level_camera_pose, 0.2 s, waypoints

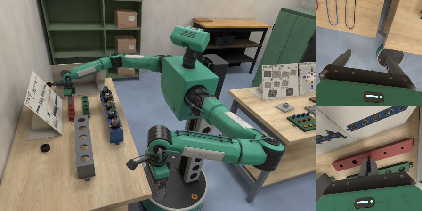R -566 897 1298, 1 100 0, -20 1 98, 9. L 42 654 475, 0 100 0, -34 0 94, 110. Base. Camera 960, 5 56 83, 100 -9 0
R358724574501600500480501598009 L511663369500600500466500594110 B500500500

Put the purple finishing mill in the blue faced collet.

R358721575501600500480501598000
